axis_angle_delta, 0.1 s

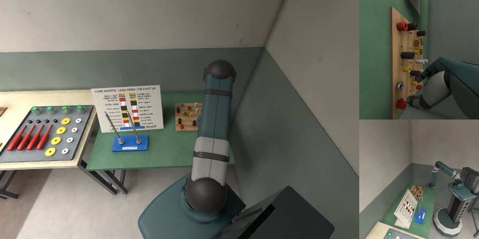R 404 -379 807, -6 -64 -77, 100 -9 0, 24, tips 15 20 124, 15 74 126, 7 43 74. Base. Head -36 52. Camera 1 129 1645, 50 -36 -78, -58 -81 0

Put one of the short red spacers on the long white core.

position: -0.8 -5.2 -0.7; rotation: -0.11 -0.07 -0.99 4.3; gripper: 2.4; thumb: 0.0 0.0 0.0; index: 0.0 0.0 0.0; middle: 0.0 0.0 0.0
base: 0.0 0.0 0.0
